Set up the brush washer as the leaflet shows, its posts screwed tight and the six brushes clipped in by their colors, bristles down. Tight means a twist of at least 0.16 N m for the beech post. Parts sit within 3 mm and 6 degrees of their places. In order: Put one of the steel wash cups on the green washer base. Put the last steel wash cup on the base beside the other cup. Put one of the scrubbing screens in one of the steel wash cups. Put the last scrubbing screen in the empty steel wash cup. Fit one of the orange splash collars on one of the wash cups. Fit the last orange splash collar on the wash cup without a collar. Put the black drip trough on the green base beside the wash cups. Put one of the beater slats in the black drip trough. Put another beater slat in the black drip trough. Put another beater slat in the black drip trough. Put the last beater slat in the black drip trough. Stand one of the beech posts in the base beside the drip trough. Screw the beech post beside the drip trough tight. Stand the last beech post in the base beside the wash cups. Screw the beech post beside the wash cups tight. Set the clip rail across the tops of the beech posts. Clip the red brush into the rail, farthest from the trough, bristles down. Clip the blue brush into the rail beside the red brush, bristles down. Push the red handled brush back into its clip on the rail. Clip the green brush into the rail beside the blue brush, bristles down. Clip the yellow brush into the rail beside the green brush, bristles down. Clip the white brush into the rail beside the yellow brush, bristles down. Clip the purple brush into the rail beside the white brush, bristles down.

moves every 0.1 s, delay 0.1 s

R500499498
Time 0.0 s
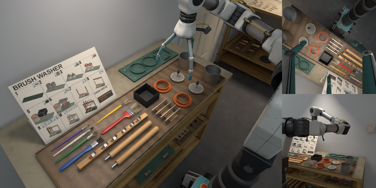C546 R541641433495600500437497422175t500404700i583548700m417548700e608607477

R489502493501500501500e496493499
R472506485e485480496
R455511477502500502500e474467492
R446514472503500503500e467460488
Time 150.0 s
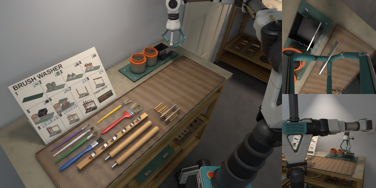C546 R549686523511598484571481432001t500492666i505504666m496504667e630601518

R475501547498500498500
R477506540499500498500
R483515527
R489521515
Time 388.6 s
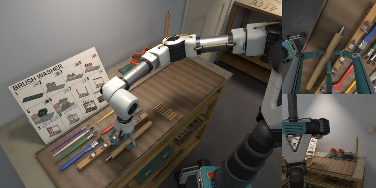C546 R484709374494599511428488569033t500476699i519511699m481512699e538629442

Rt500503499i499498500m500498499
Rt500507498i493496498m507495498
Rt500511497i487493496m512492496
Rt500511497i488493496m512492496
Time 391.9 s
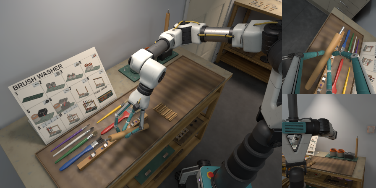C546 R484687375458585469430491571025t500476699i514509698m486509698e555630477

R505481502485498513500
R504482502485497513500
R503484502484497513500
R503485502484497514500i499491498
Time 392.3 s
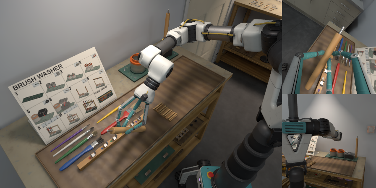C546 R485681374447572455430493571025t500476699i514509698m486509698e564633487

R503486502484497514500
R504485502485497514500
R504484502485497513500
R504484502485497513500
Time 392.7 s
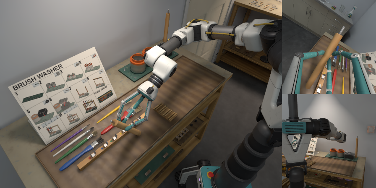C546 R484675374439554442428495570025t500476699i514509698m486509698e573636494

R503483501485497513500
R503483501484497513500
R503483500484497513500
R502483500484497514500
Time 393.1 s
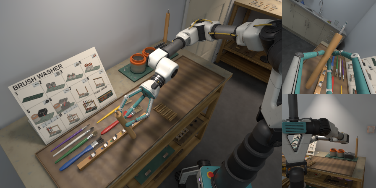C546 R485669374435535432427496568025t500476699i514509697m486509698e580637498

R502482500485497513500
R502484500487497512500
R503487499490497509500t500515496i500491499
R502490498492497507500
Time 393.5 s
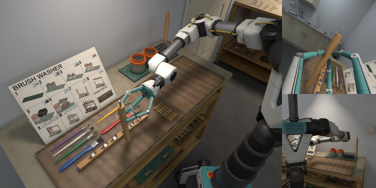C546 R484663374434514426425497566025t500476699i514509697m486509698e579631500

R502493497494498505500
hold
hold
hold
